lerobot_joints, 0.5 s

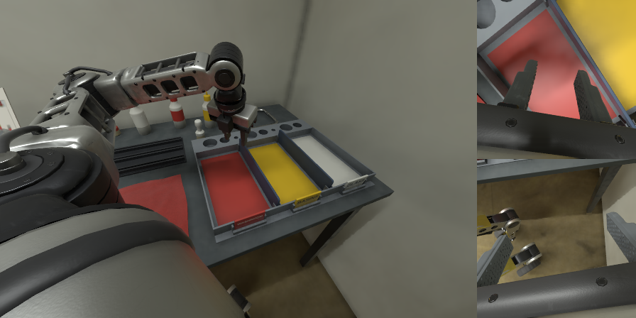R joints 83 67 -57 123 109 -81 -10, 378 -172 1046, 20 51 -84, 93 -36 0, 110. L joints 83 75 -70 128 78 -98 63, 387 323 962, 27 15 -95, 24 -97 -8, 44. Torso joints 352. Base. Head 42 42. Camera 102 56 1232, 55 50 -67, 67 -74 0
{"right_j1.pos": 83.4, "right_j2.pos": 67.2, "right_j3.pos": -57.3, "right_j4.pos": 123.1, "right_j5.pos": 109.1, "right_j6.pos": -80.8, "right_j7.pos": -10.0, "right_grip.pos": 100, "left_j1.pos": 83.2, "left_j2.pos": 75.1, "left_j3.pos": -70.3, "left_j4.pos": 127.8, "left_j5.pos": 78.4, "left_j6.pos": -98.3, "left_j7.pos": 63.3, "left_grip.pos": 40, "t1.pos": 352.0, "forward.pos": 0.0, "left.pos": 0.0, "turn_left.pos": 0.0, "pan.pos": 42.0, "tilt.pos": 42.0}

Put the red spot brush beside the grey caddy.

{"right_j1.pos": 84.3, "right_j2.pos": 66.7, "right_j3.pos": -56.9, "right_j4.pos": 122.5, "right_j5.pos": 109.6, "right_j6.pos": -81.8, "right_j7.pos": -9.6, "right_grip.pos": 100, "left_j1.pos": 82.4, "left_j2.pos": 99.9, "left_j3.pos": -68.8, "left_j4.pos": 132.1, "left_j5.pos": 79.3, "left_j6.pos": -92.6, "left_j7.pos": 58.8, "left_grip.pos": 45, "t1.pos": 346.0, "forward.pos": -0.1, "left.pos": 0.0, "turn_left.pos": 0.0, "pan.pos": 42.0, "tilt.pos": 42.0}
